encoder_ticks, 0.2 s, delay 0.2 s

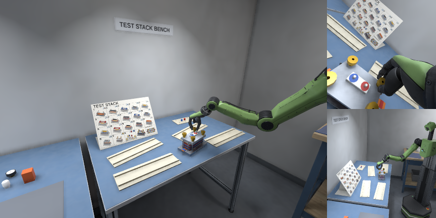R joints 31 15 76 -73 19, 644 -311 111, -1 -2 -100, 92 -40 0, 16, tips 8 29 124, 24 58 125, 4 64 125, -10 40 58. Torso joints 790. Base. Camera 540 612 559, 31 -89 -32, -94 -33 1
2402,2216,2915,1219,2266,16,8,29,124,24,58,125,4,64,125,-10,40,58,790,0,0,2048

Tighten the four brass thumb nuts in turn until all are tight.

2371,2232,2952,1221,2509,0,22,69,105,21,42,118,5,42,115,-10,41,57,790,0,0,2048
